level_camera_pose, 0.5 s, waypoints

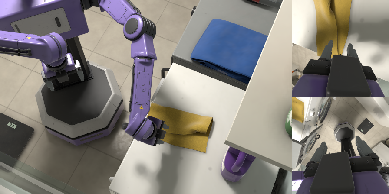R -305 1152 592, 0 100 0, -94 0 -33, 94. L 17 1377 478, 38 91 19, -35 33 -88, 48. Camera 1448, -3 91 42, 100 3 0
R424788398500600500406500467094 L504844369538591519465533412048

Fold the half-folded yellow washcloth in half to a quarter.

L528843378505600494464496407048
